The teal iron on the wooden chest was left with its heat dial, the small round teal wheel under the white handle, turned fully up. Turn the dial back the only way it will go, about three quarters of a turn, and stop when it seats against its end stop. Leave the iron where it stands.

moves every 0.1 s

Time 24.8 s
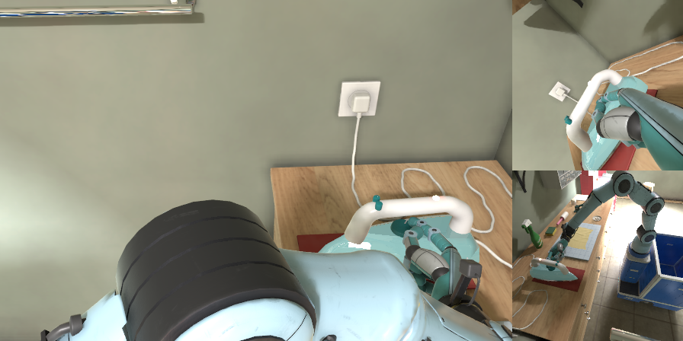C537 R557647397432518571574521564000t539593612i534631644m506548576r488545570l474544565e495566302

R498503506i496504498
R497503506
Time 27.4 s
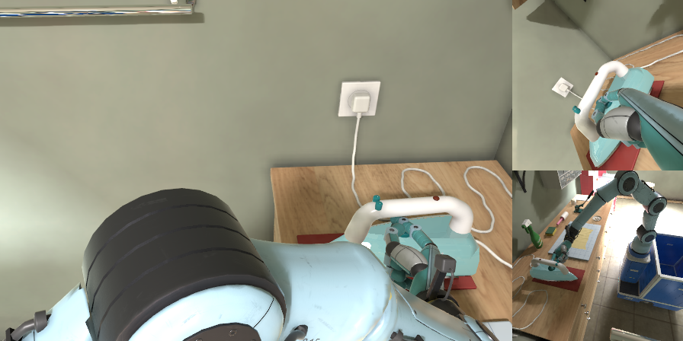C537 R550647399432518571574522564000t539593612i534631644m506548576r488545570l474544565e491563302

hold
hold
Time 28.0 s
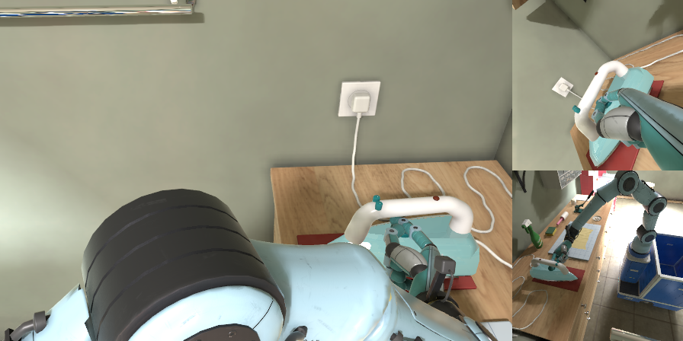C537 R549647398432518571574521564000t539593612i534630645m506548576r488545570l474544565e490563302

R499502497
R498502496i497501500
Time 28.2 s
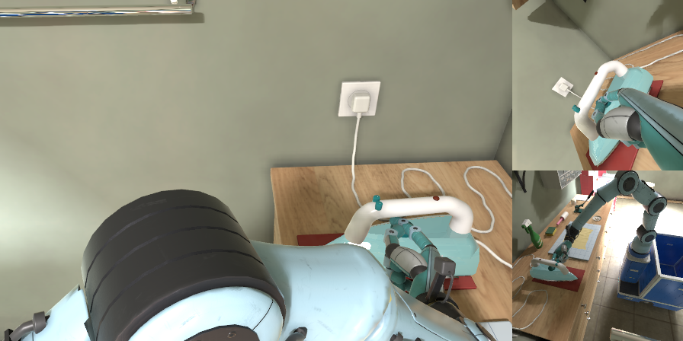C537 R549647398432518571574521564000t539593612i535630645m506548576r488545570l474544565e490563302

R498502495
R499502495
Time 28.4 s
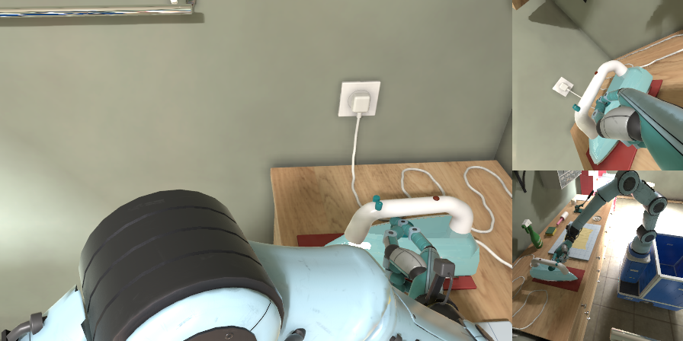C537 R549647397432518571574521564000t539593612i535632644m506548576r488545570l474544565e490563301

R500502494
R501501494
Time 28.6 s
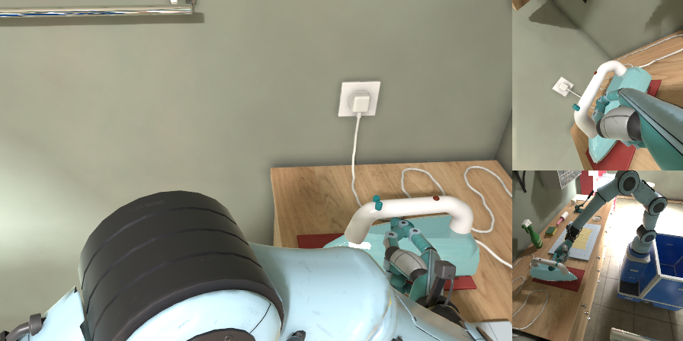C537 R549647396432518571574521564000t539593612i535632644m506548576r488545570l474544565e490563301

R501501494i495499500
R502501495
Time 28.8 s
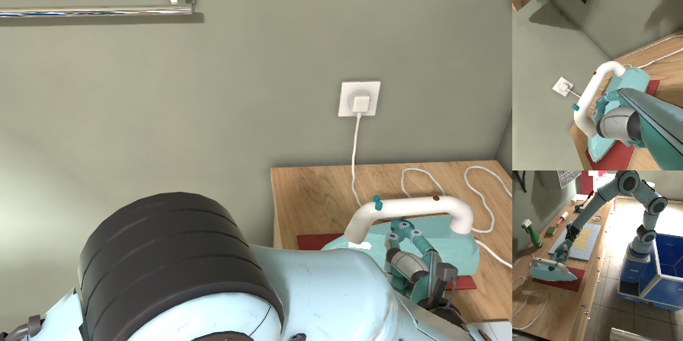C537 R549647395432518571574521564000t539593612i535631644m506548576r488545570l474544565e490563300

R502502496i495499500
Ri495499500
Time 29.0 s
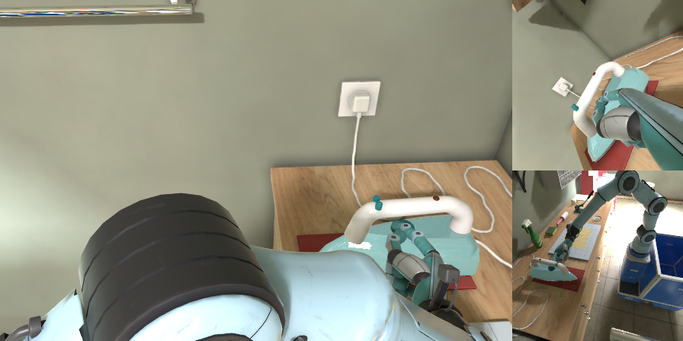C537 R550647395432518571573521564000t539593612i535631644m506548576r488545570l474544565e490563300

hold
hold
R501502498i494499500
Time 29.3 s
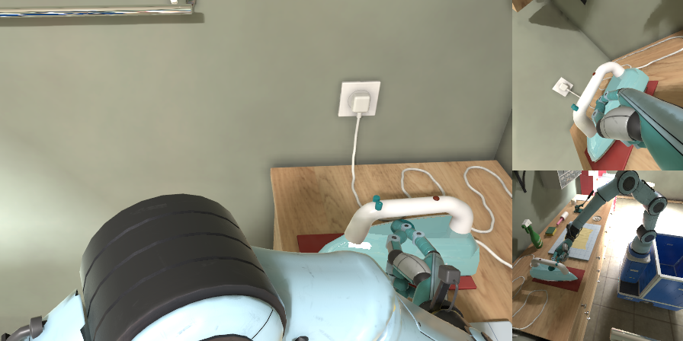C537 R550647395432518571573521565000t539593612i535630644m506548576r488545570l474544565e491563300

hold
R502502497i494499501
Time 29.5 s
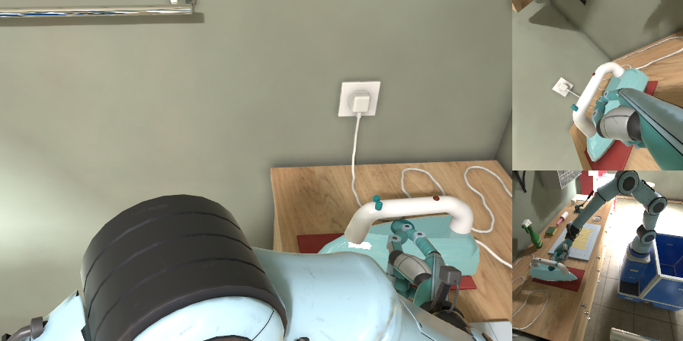C537 R550647394432518571573521565000t539593612i535630644m506548576r488545570l474544565e491563300

R503502497i494498501
R503502496i494499501
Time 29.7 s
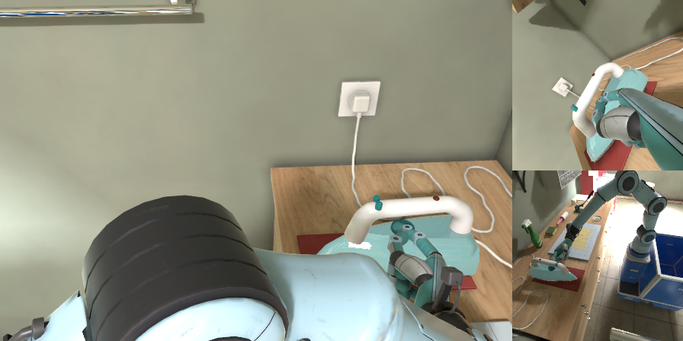C537 R550647394432518571573521565000t539593612i535629645m506548576r488545570l474544565e491563300

R504502496i494501500
R504502497
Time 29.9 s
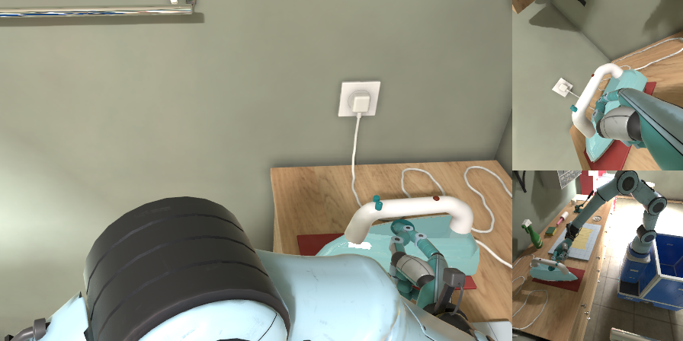C537 R551647394432518571573521565000t539593612i534628645m506548576r488545570l474544565e491563300

R505502497i494503499
R505502498i495504499
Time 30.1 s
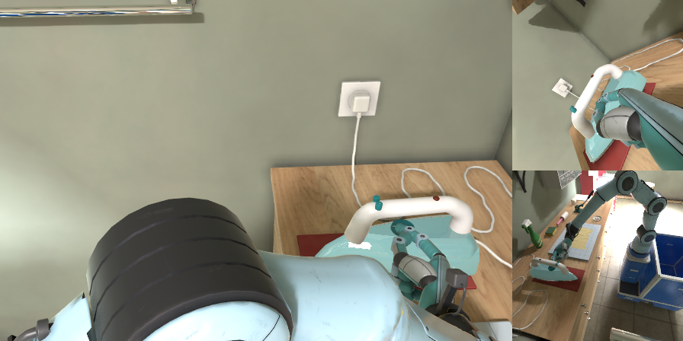C537 R551647393432518571573521565000t539593612i534627646m506548576r488545570l474544565e492563300

R505503498i495505498
R505503499
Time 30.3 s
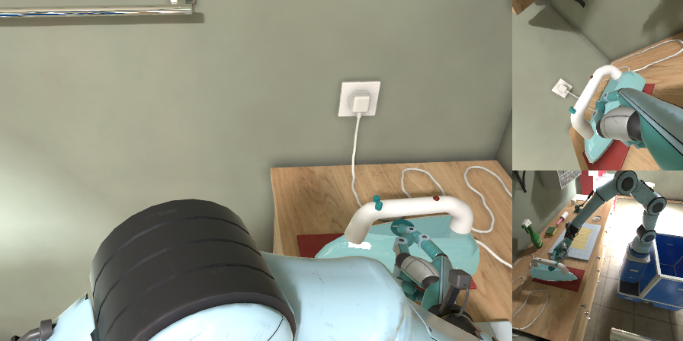C537 R552647393432518571573521565000t539593612i534627646m506548576r488545570l474544565e492564300

Ri495506498
R503503500i495507498
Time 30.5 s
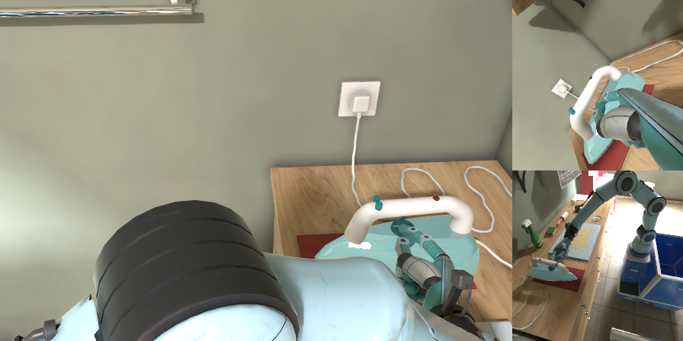C537 R553647393432518571573521565000t539593612i534627646m506548576r488545570l474544565e493564300

Ri495508497
hold
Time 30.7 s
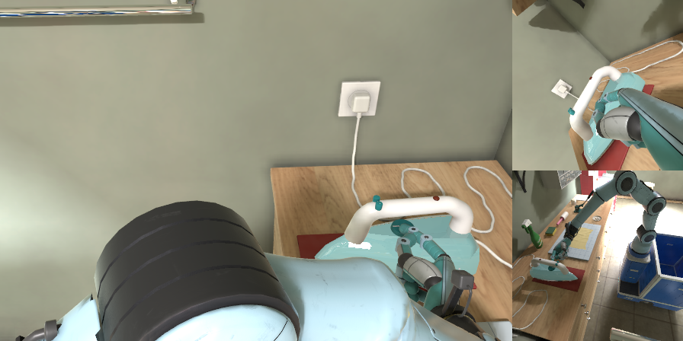C537 R553647393432518571573520565000t539593612i534628646m506548576r488545570l474544565e493564300

hold
R500501500i495509497
R500499500i496509497
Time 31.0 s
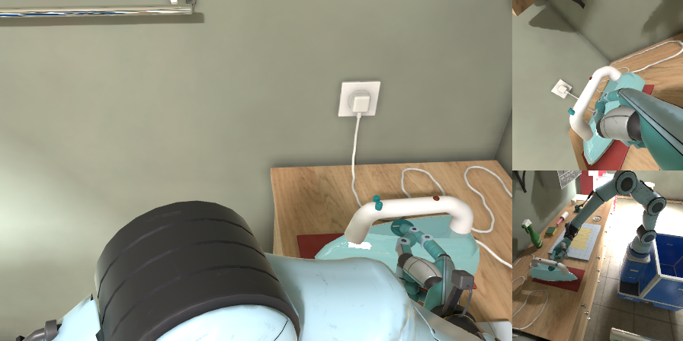C537 R553647393432518571573520565000t539593612i534629645m506548576r488545570l474544565e493564300

R501496500i496508497
R501495499
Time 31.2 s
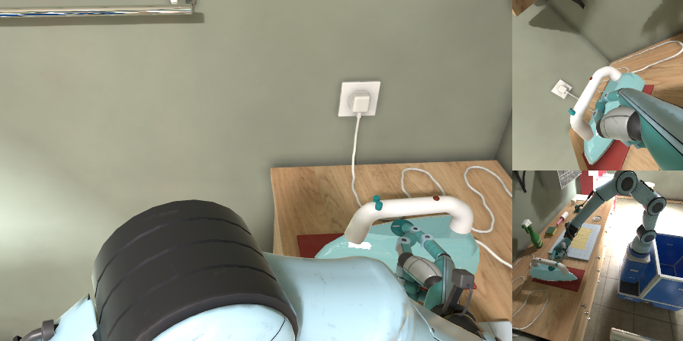C537 R553646393432518571574521565000t539593612i533633644m506548576r488545570l474544565e492564299

R501495497
R500496494
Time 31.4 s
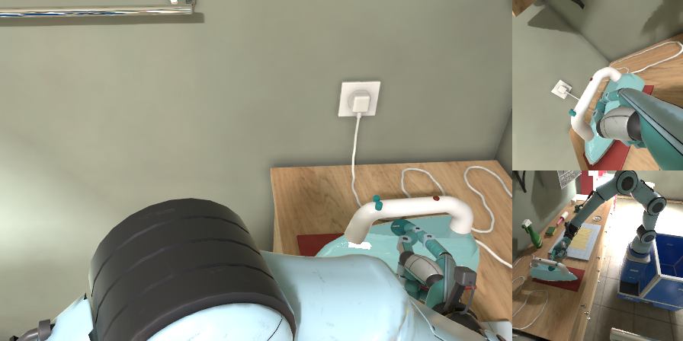C537 R553645392432518571573522564000t539593612i531636643m506548576r488545570l474544565e492563299

R500496490i499500499
R500494485i501498500
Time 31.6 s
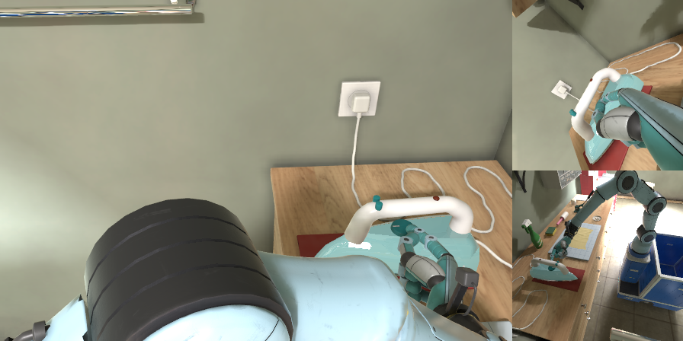C537 R554645391432518571574522564000t539593612i530637642m506548576r488545570l474544565e491562298

R501491479i504495502
R502487475
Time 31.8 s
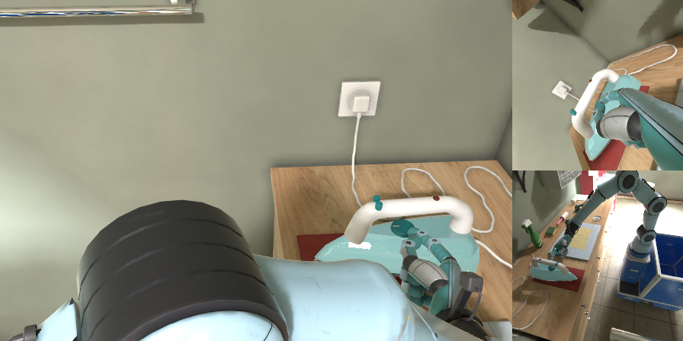C537 R554643388432518571574523564000t539593612i532634643m506548576r488545570l474544565e491561297

R503484472i503496502
R503482470
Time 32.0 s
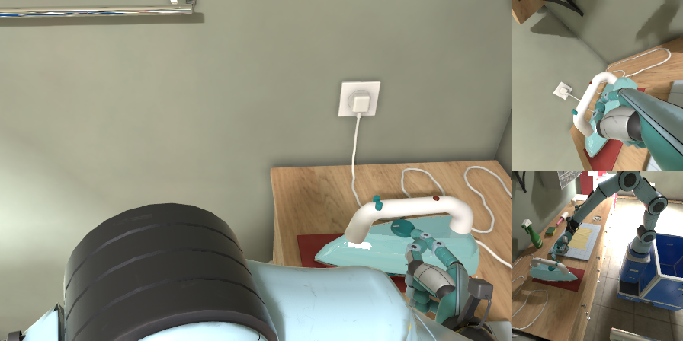C537 R554641383433518572574522564000t539593612i534632644m506548576r488545570l474544565e489560294

R502480468i500499500
R501478466
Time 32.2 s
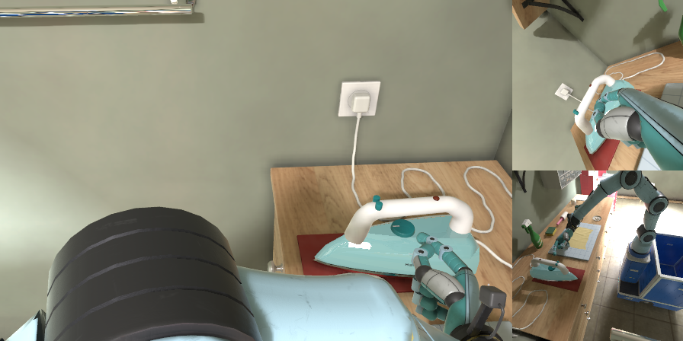C537 R555638377433518572574523564000t539593612i534630645m506548576r488545570l474544565e488558291

R501477467
R502477469
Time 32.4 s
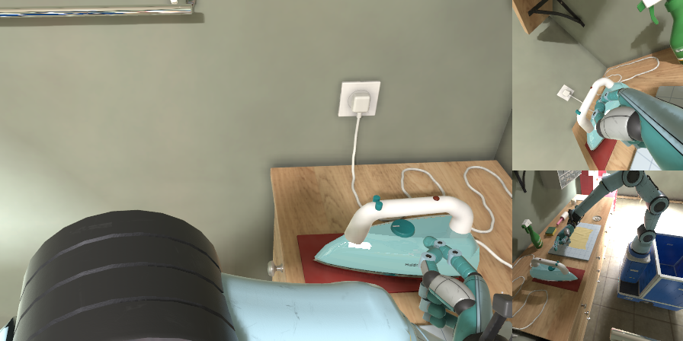C537 R555634371433518572574523564000t539593612i534630644m506548576r488545570l474544565e485556288

R502478474
R501481479
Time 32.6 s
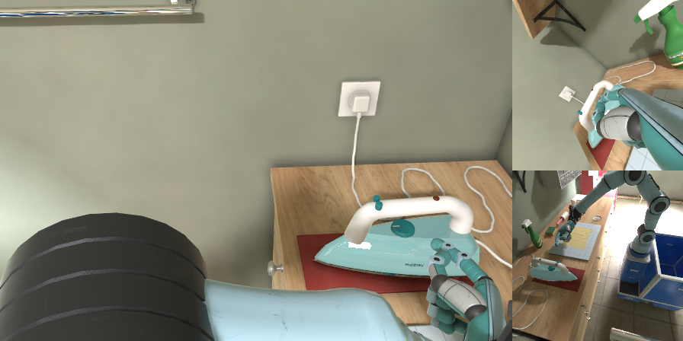C537 R556630367433518572574522564000t539593612i534630644m506548576r488545570l474544565e483555286

R501487485
R500490489
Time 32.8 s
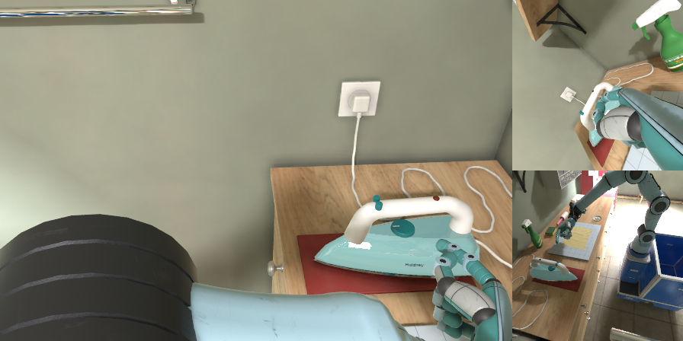C537 R556627363433518572574522564000t539593612i534630644m506548576r488545570l474544565e482554285

hold
hold
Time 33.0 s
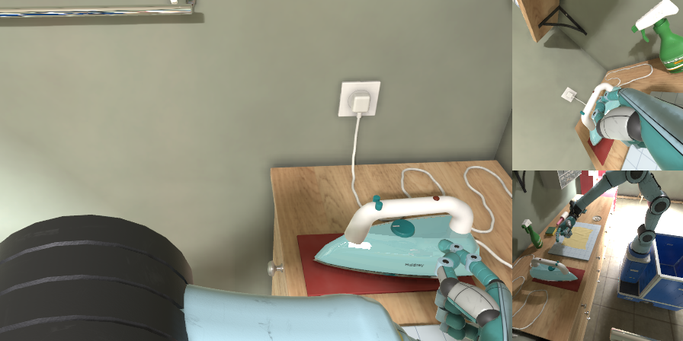C537 R556626362433518572574523564000t539593612i534630644m506548576r488545570l474544565e482553284

hold
hold
Rt500498503m500500501
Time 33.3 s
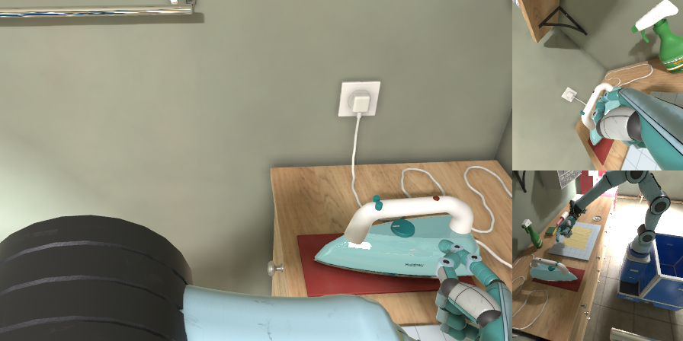C537 R556626362432518571574523564000t539593612i534630644m506548576r488545570l474544565e482553284

Rt499482518i497499501m500497513r500497505l501500501
Rt492445537i494495504m500512548r500499534l502495516
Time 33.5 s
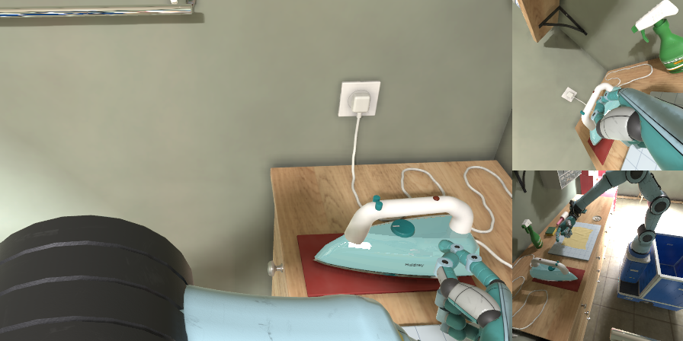C537 R556626362432518571574523564000t539589618i533630644m506546579r488544571l474544565e482553284

Rt484414533i492494504m499550567r498524565l500506547
Rt484418516i494494503m499575554r497575566l495546561
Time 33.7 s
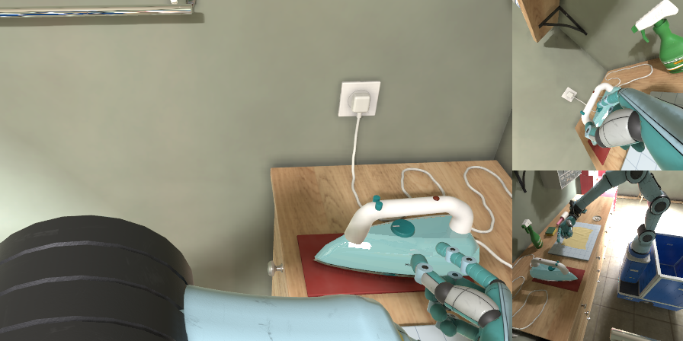C537 R556626362432518571574523564033t532542649i528627647m506560626r488543607l473538586e482553284

Rt486447499i497497501m499562523r498573539l492584537
Rt493475495m499531503l495566510
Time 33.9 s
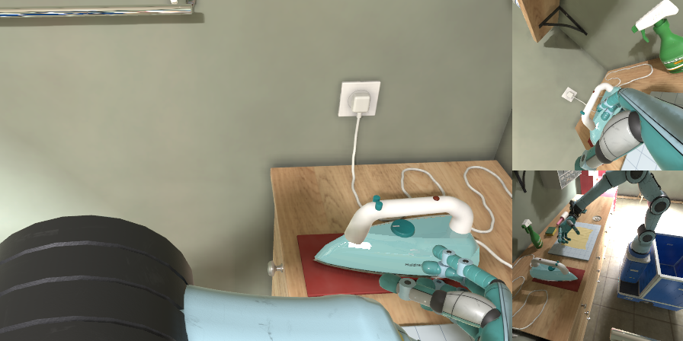C537 R556626362432518571573522564104t522497650i525624648m505614650r485604647l472588631e482553284

Rm500511499r500520498l497529495
Rr499511498l499509495
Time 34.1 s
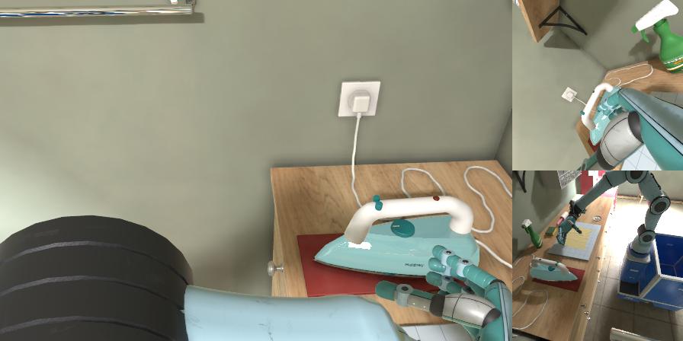C537 R556626362432518571574522564114t518488647i525624648m505622649r486618646l468617625e482553284

Rl499506497
hold
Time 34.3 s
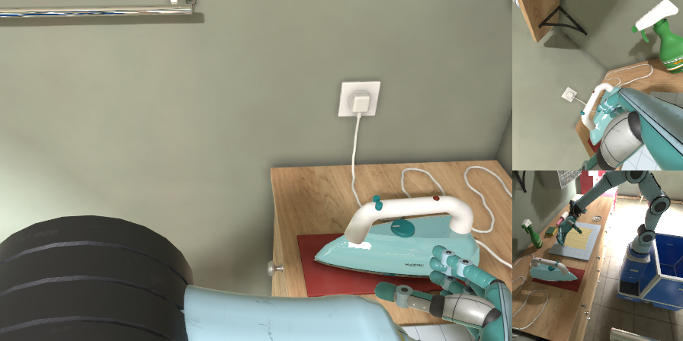C537 R556626362432518571574522564114t518487647i525624648m505624649r485624645l467621623e482553284

hold
hold
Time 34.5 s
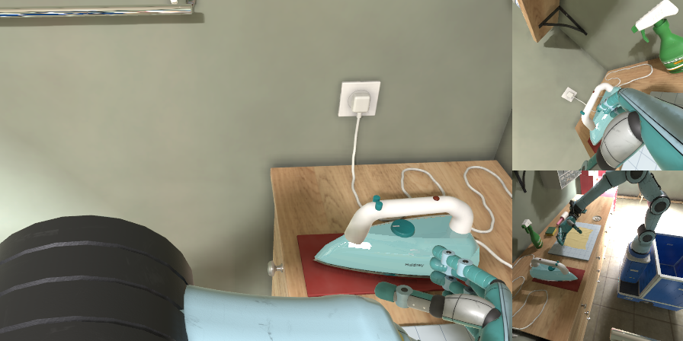C537 R556626362432518571574523564114t518487647i525624648m505624649r485625645l467623622e482553284

hold
hold
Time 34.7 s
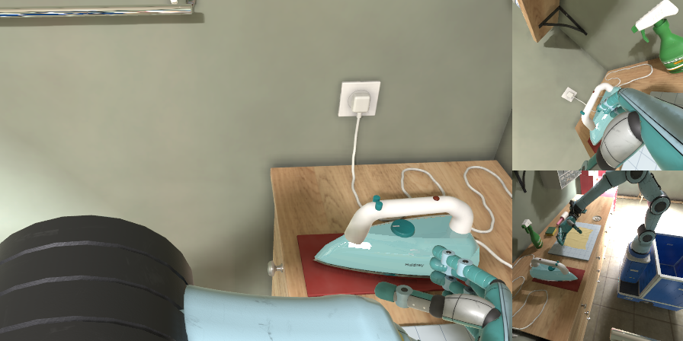C537 R556626362432518571574523564114t518487647i525624648m505624649r485625645l467623622e482553284

hold
hold
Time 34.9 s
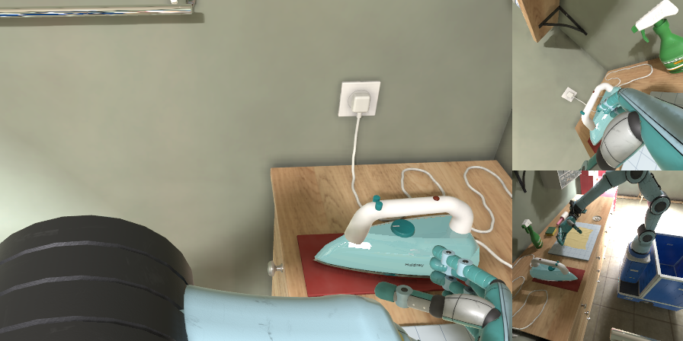C537 R556626362432518571574523564114t518487647i525624648m505624649r485625645l467623622e482553284

hold
hold
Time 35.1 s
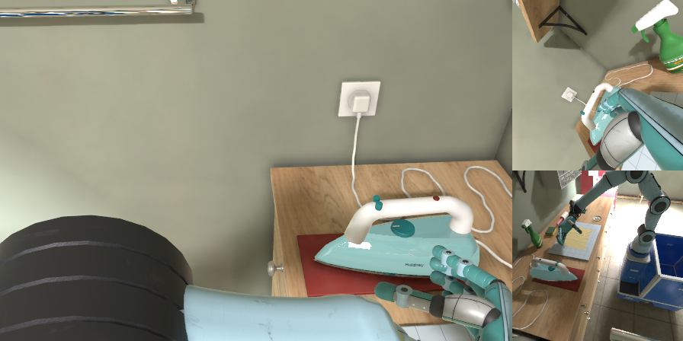C537 R556626362432518571574523564114t518487647i525624648m505624649r485625645l467623622e482553284

done
